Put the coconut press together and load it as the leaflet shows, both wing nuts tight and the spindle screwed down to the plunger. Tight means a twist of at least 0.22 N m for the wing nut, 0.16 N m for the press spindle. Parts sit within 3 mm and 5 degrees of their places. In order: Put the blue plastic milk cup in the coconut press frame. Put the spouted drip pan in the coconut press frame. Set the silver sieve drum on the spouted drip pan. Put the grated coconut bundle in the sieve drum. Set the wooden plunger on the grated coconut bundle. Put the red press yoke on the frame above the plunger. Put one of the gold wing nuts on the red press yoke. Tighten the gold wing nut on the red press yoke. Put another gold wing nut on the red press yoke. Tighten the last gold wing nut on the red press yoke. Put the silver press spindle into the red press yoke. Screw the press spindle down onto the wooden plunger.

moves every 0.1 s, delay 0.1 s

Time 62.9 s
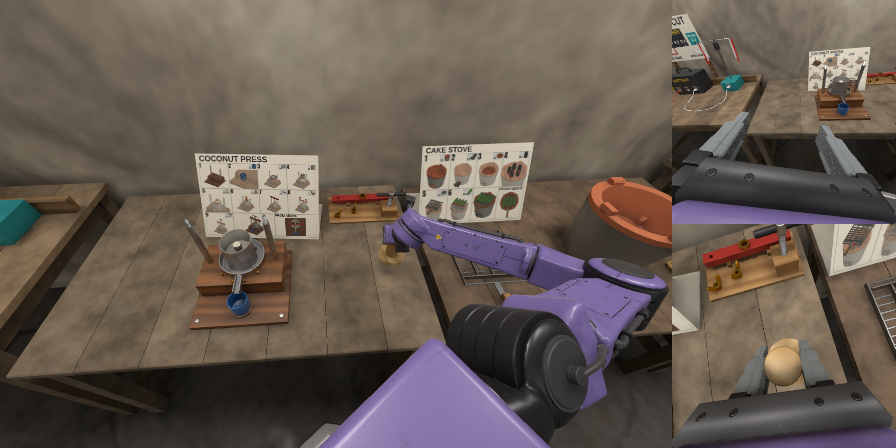C548 R542659381500584554600501499041e608595302 L369595227482532593595529508094e411518226 E462547

R442457475499493500500
R439460476500493500500
R437464477500493500500
R434469478500493500500
R432474479500493500500
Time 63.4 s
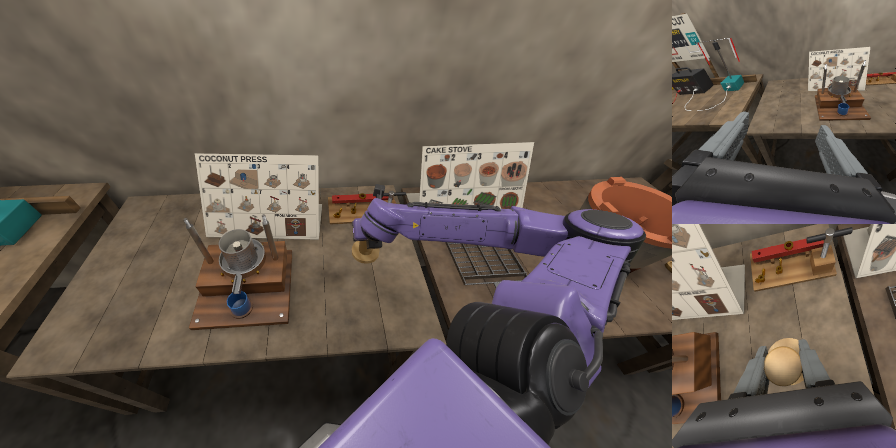C548 R519643372495584553600501508041e602583317 L369595227482532593595529509094e411518226 E462547

R430479479500493500500
R428481479500493500500
R426483478499493501500
R425483478499492501500
R425483478499492501500
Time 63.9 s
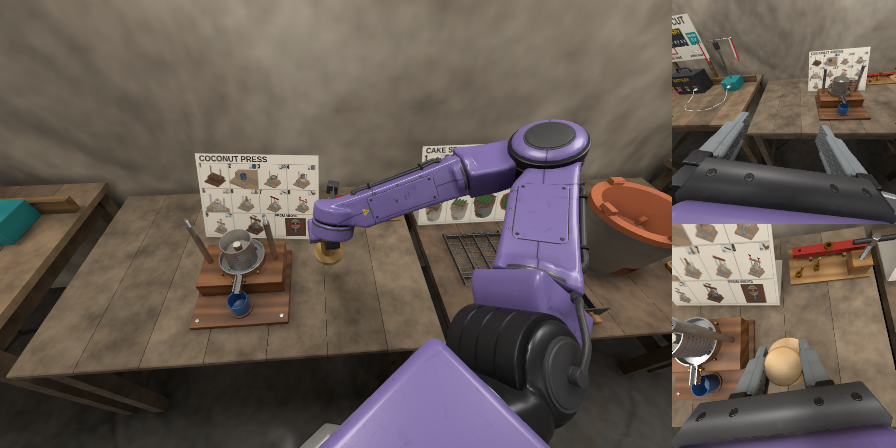C548 R492634364491584553599500517041e577557336 L369595227482532593595529509094e411518226 E462547

R425483479500492501500
R425484483500493501500
R426485489500493502500
R428487499500493502500
R431490509500493502500
